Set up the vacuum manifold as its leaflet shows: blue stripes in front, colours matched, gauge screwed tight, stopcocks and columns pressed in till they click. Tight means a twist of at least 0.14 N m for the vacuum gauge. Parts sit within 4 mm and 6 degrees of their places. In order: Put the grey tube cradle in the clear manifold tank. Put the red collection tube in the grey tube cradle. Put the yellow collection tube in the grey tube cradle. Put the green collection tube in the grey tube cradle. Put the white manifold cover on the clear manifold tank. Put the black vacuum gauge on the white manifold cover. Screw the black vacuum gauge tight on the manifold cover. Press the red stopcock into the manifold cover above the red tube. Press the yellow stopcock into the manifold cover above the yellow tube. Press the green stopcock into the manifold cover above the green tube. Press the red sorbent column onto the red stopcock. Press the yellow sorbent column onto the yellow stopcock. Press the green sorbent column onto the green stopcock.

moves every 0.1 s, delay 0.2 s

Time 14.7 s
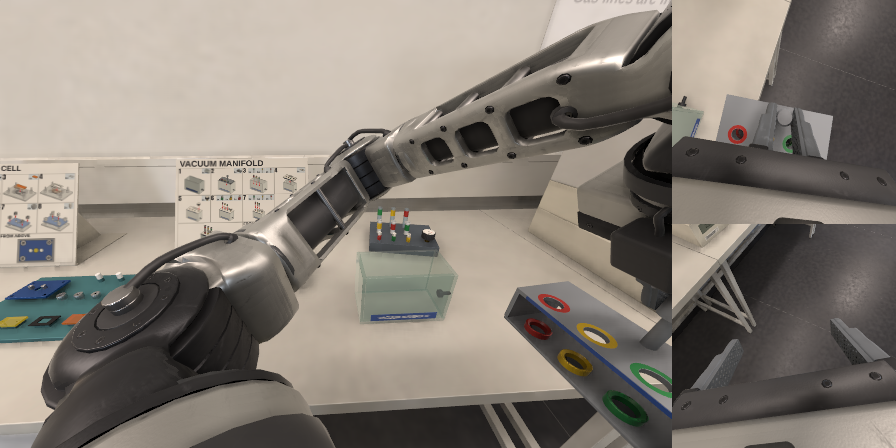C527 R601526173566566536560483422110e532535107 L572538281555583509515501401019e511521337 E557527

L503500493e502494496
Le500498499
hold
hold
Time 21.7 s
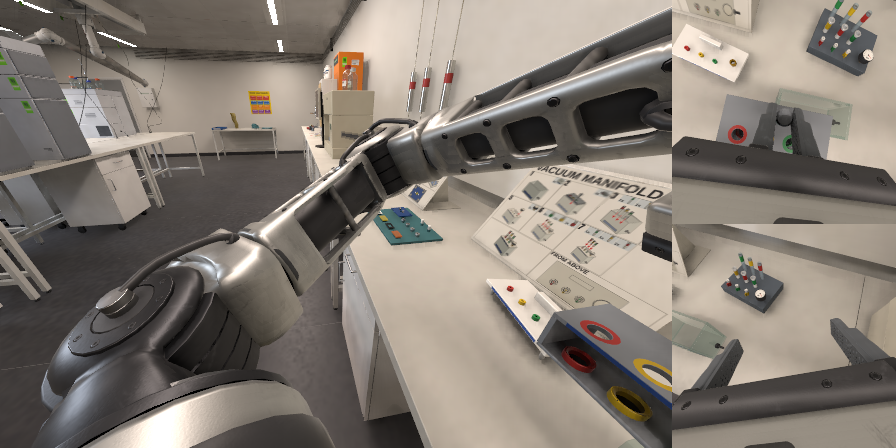C527 R601526173566566537560483422110e532535107 L575538274555583508516500401019e517518331 E557527

E481502
E456504
E425507
E395510
E370513
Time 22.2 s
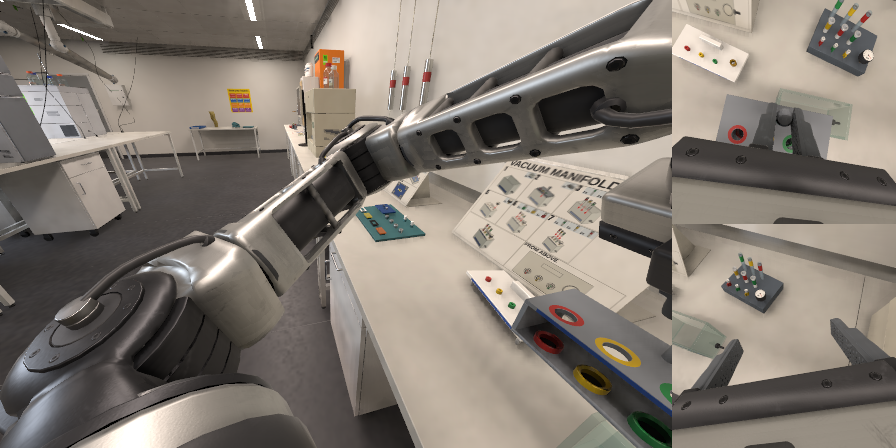C527 R606526184562566543568483429110e544535111 L570538282554583514526500403019e506517332 E551528

E351515
E340516
E337516
E343515
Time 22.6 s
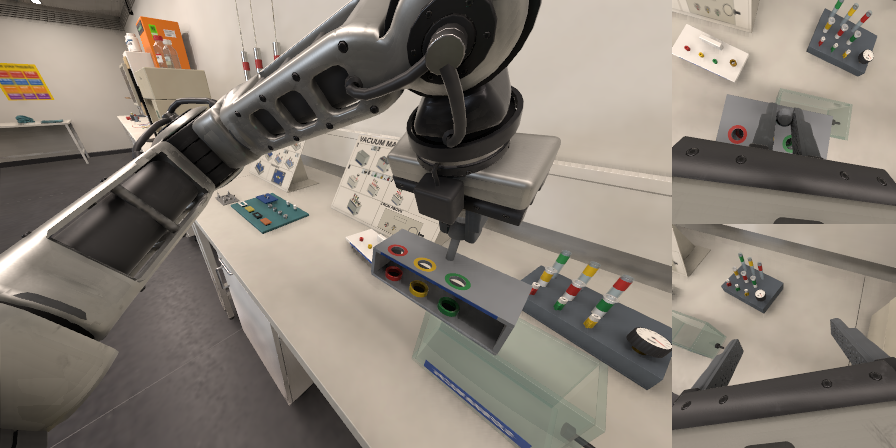C531 R613525248529566569595483476110e599534153 L530537311538583541573500432019e449516320 E519531

E357514
E378512
E405509
E437506
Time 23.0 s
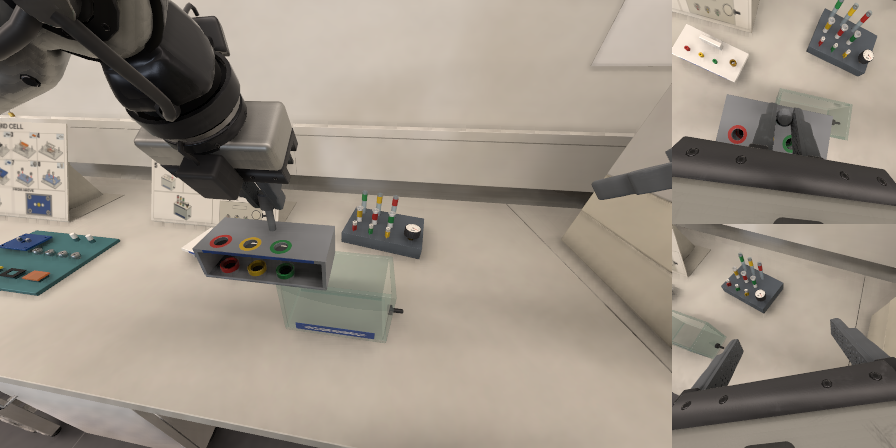C534 R576523314480566573590483540110e623532231 L472535313505583556600500492019e403515270 E481535

hold
hold
hold
hold
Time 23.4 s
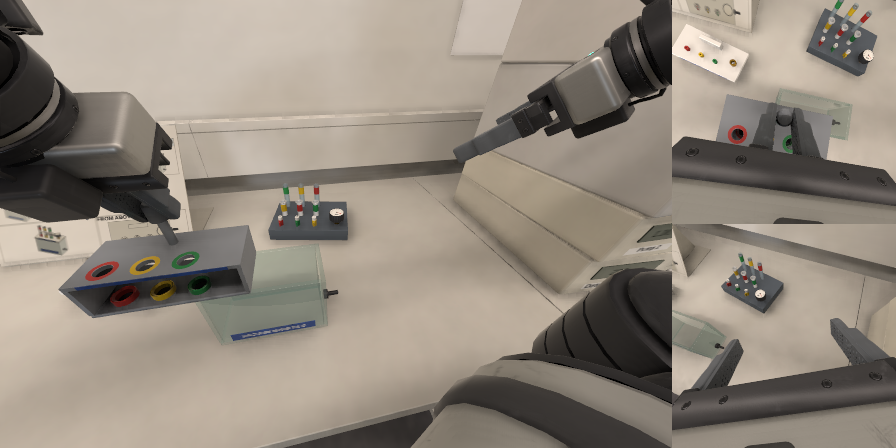C536 R550523332461566565576483563110e618532265 L450535303490583555598500519019e395514243 E465536

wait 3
L508500506
L517501513
L528503522499500500500
L534504527
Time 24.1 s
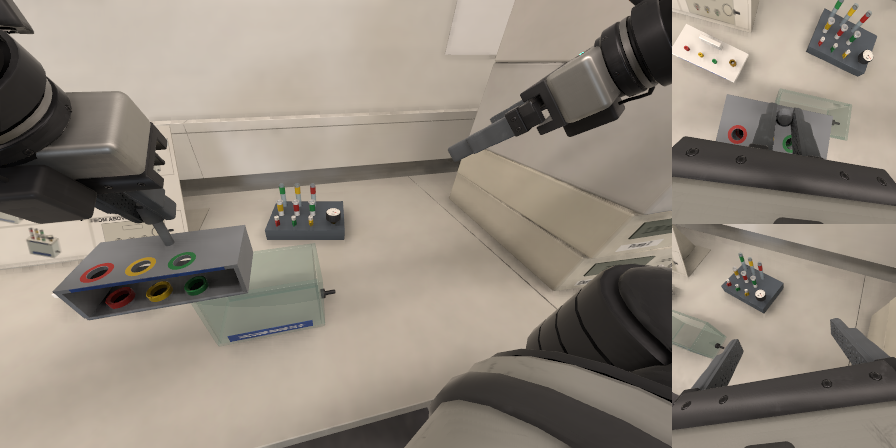C536 R549523333461566564575483564110e618532266 L450535303489583555598499520019e396514243 E465536

L535508527
L530513524500500500500
L519516515
L508516506
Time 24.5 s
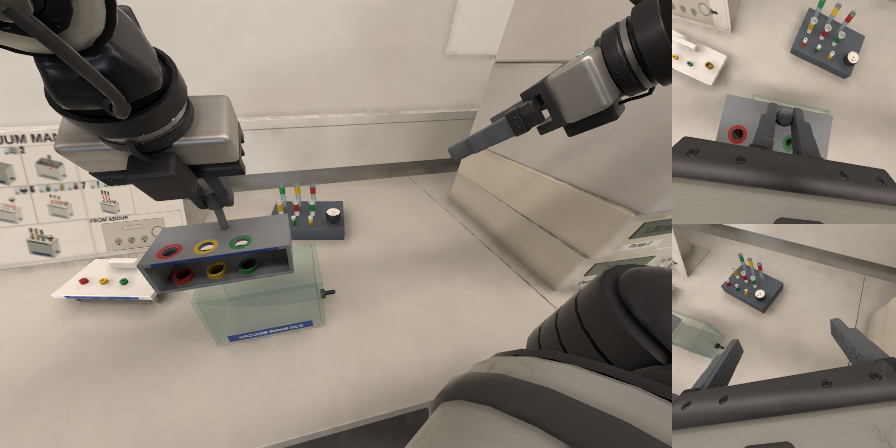C536 R549523333461566564575483564110e617532266 L463537314489584554598500520019e407512254 E465536

L502510501
hold
hold
hold
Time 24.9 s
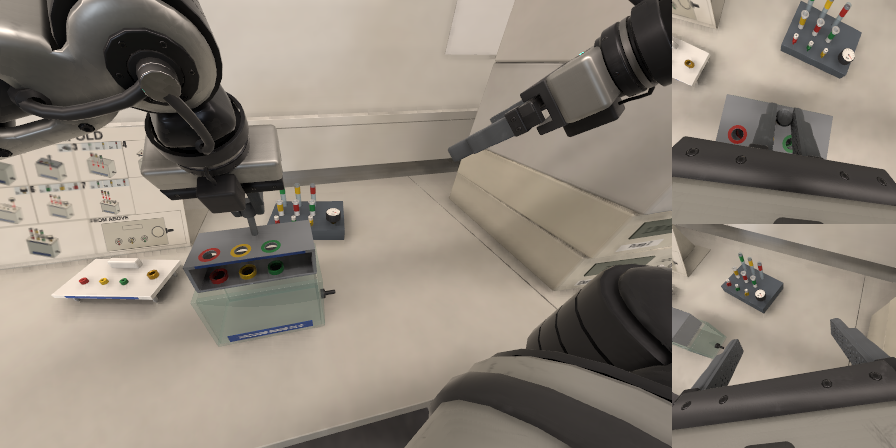C536 R549523333461566564575483564110e618532266 L469543318489584554598500520019e412514258 E465536

L499501499
L499503499
L499504500
L500504500
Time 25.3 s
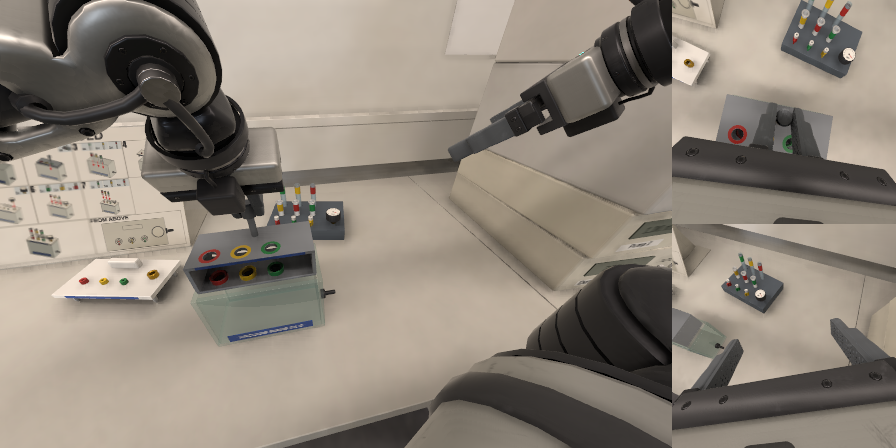C536 R549523333461566564575483564110e617532266 L469544318489584554598500520019e411514258 E465536

L500504500
L500504500
L500505500
L500505499
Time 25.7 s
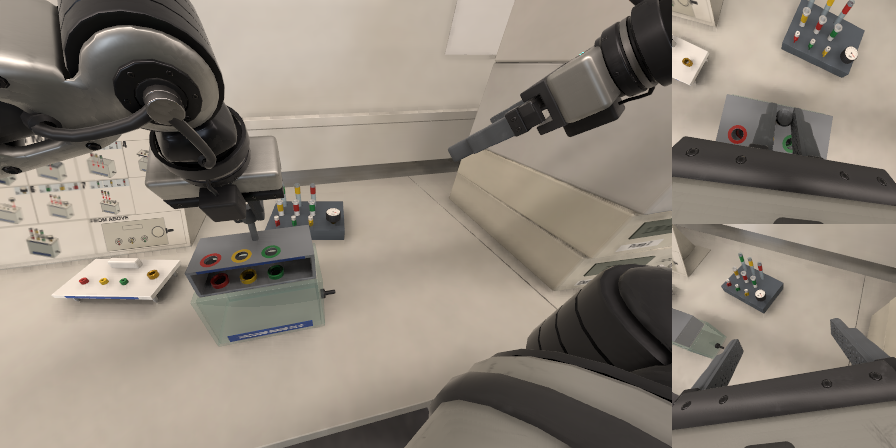C536 R549523333461566564575483564110e617532266 L468546318489584554598500520019e411516258 E465536

L500503499
L500501500
hold
hold
